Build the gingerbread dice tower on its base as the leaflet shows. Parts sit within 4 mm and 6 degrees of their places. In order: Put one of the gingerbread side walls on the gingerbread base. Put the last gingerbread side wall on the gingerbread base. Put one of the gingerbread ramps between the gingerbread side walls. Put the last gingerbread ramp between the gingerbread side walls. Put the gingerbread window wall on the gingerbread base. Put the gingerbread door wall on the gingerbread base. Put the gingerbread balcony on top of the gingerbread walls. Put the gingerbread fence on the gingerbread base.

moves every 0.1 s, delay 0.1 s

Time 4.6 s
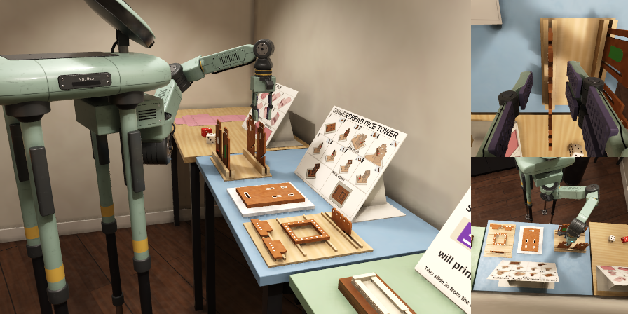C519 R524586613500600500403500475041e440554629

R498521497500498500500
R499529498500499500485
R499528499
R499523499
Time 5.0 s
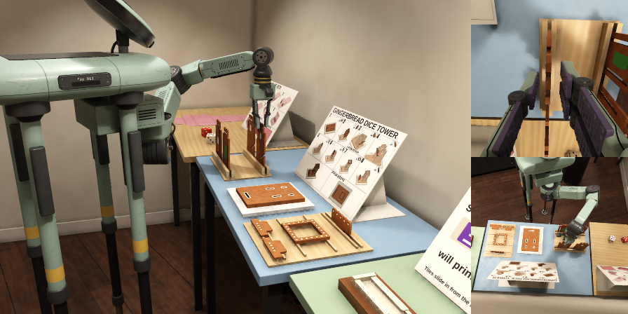C519 R524596612500600500404500473022e438558632

R499515501
R500509501
hold
hold
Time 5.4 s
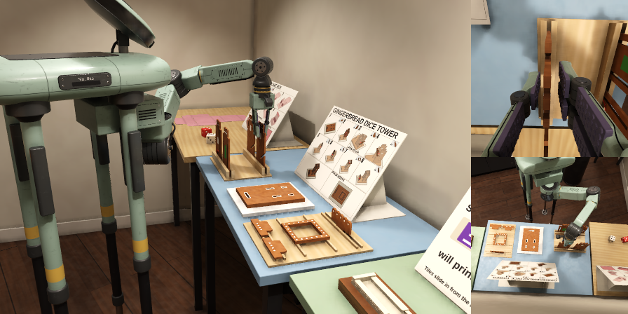C519 R523602613500600500404500473022e438561633

R500500500500500500478
hold
hold
hold
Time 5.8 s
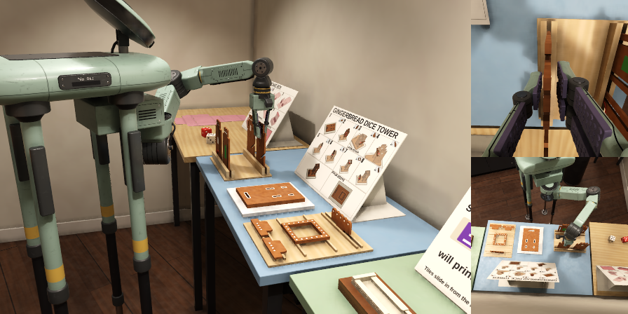C519 R523602613500600500404500473011e438561633

hold
hold
hold
hold
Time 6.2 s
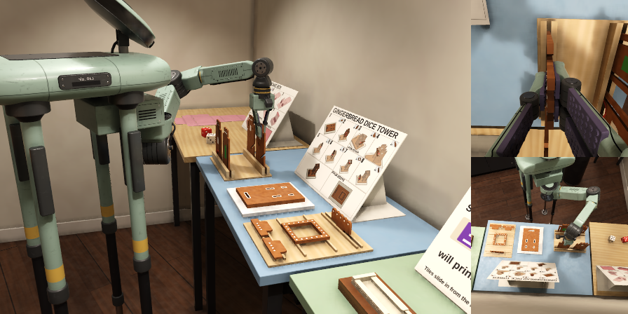C519 R523602613500600500404500473006e438561633

hold
hold
R500492500
R500483500
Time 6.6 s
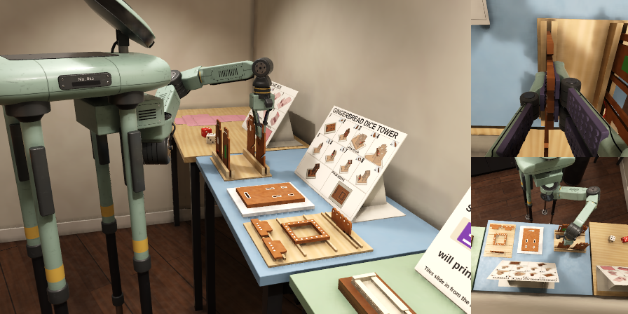C519 R523601613500600500404500473006e438560633

R501475499
R502470496
R504474488501498500500
R505482480501495500500
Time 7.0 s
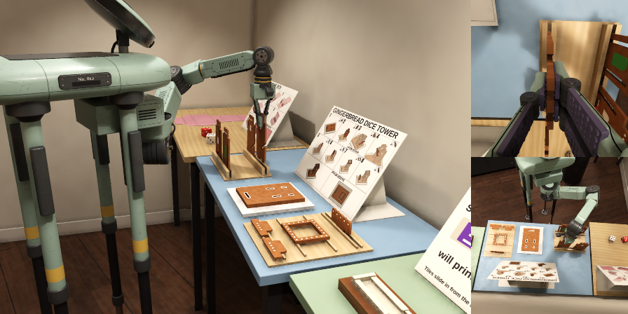C519 R524590610500600500404500472006e440555630

R506492476500487500500e512497497
R506499475499477499500e512501499
R505503476500472499500e511504500
R503503476500471500500e510501499
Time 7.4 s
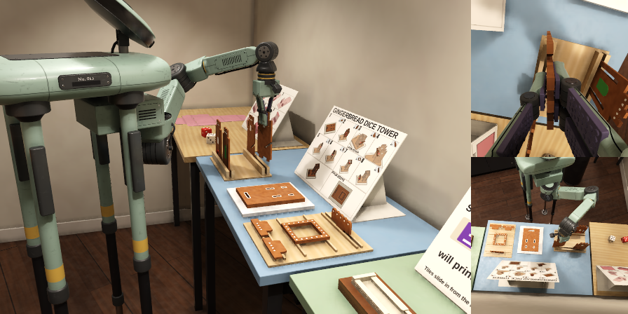C519 R526588600501600501417501444006e445554628

R502503476499470500500e511503500
R502504476499469500500e510500498
R504505477500469500500e513503499
R505505478500470500500e513501498
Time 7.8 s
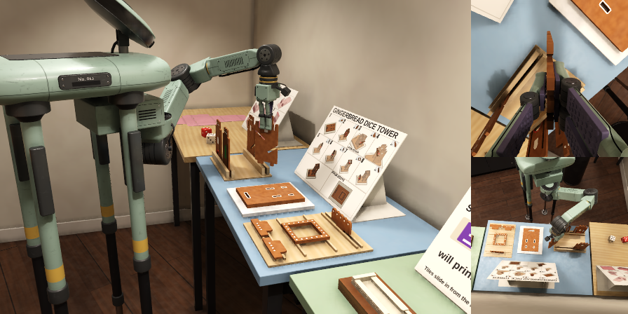C519 R527590589500600501451501413006e450555628

R504505477499471500500e513502498
R504504476499470500500e512500496
R504503477500470500500e514502497
R503503478500470500500e513500496
